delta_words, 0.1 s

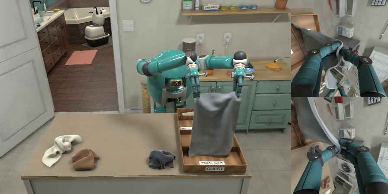R 250 688 1248, 4 62 -79, -7 -78 -62, 0, tips 0 -7 146, 12 6 147, -12 3 146. L 466 687 1230, -19 61 -77, -5 -79 -61, 0, tips 0 6 143, 12 -6 145, -12 -6 145. Base. Camera 1878, -2 48 87, 100 3 0

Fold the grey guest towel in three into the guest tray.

R right 1 down 1 away 8 cw 1t500526484i500480489m500482490 L down 2 away 5 cw 1t500482490i500515493m500514493 B500500500
